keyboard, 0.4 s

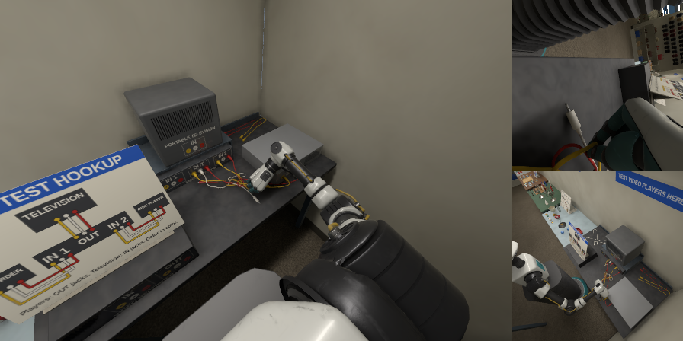R -11 627 474, -50 83 24, -43 0 -90, 0, tips 14 44 125, 18 50 125, 7 44 68, -10 40 61, -21 40 55. Base. Head -38 45. Camera 668, 1 73 69, 100 -1 0

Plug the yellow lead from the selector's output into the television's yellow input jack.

> a1 r10 s3 e1 middle 0 0 -4 ring 0 1 -2 little -1 1 -2
